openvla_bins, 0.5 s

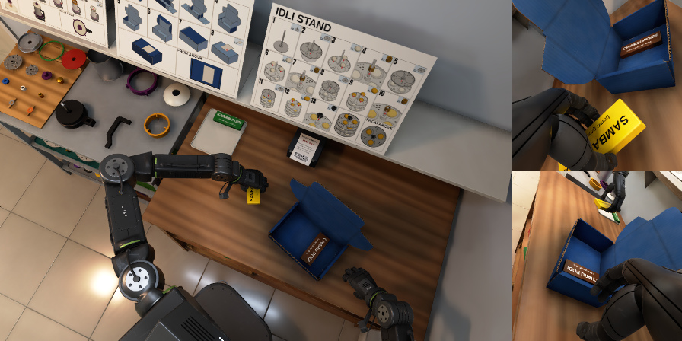R 292 353 1116, 0 36 93, -48 -81 32, 35, tips 13 16 105, 18 63 105, 4 63 105, -11 63 102, -23 65 91. L -8 67 1265, -1 36 93, -100 -1 0, 39, tips 12 -14 104, 18 -66 105, 4 -66 105, -11 -65 102, -24 -62 92. Base. Camera 2122, 0 -36 -93

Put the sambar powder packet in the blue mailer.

128 128 128 128 128 128 111 128 128 128 128 128 128 128 128 128 128 128 128 128 128 128 171 178 106 129 154 192 78 128 128 128 128 128 128 128 128 128 128 128 128 128 128 128 128 128 128
